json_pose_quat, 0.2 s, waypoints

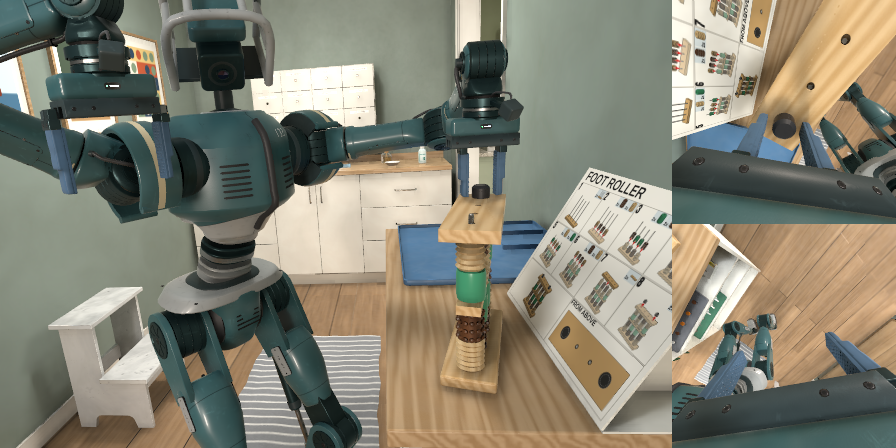R 259 -326 345, 0 0 -100, 0 -100 0, 110. L 505 174 259, -1 1 -100, -76 -65 0, 45. Base. Camera 841 -560 408, -66 71 -25, 74 67 -7
{"right": {"position": [0.259, -0.326, 0.345], "rotation": [0.000, -1.000, 0.000, 0.000], "gripper": 0.110}, "left": {"position": [0.505, 0.174, 0.259], "rotation": [0.004, -0.909, 0.417, 0.007], "gripper": 0.045}, "base": [0.000, 0.000, 0.000]}

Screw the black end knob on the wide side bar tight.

{"left": {"rotation": [0.003, -0.958, 0.286, 0.007]}}
